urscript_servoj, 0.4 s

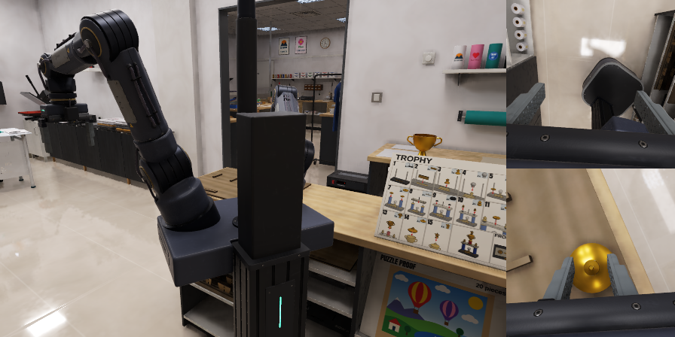R joints 12 55 -14 63 17 32 -48, 691 -367 938, 49 11 -87, 23 -97 0, 40. L joints 10 -11 -17 100 -21 81 4, 278 440 1184, 0 0 -100, 50 -86 0, 110. Torso joints 591. Base. Camera -766 324 1361, 87 -40 -27, -42 -91 0
servoj([0.2156, 0.9547, -0.2407, 1.1020, 0.2996, 0.5569, -0.8356]) # right
rq_move(163) # right
servoj([0.1800, -0.1862, -0.3049, 1.7520, -0.3685, 1.4057, 0.0724]) # left
rq_move(0) # left
set_torso([0.591])
set_base([0.000, 0.000, 0.0000])

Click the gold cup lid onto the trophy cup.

servoj([0.2428, 0.9933, -0.2187, 1.0948, 0.3059, 0.5282, -0.8564]) # right
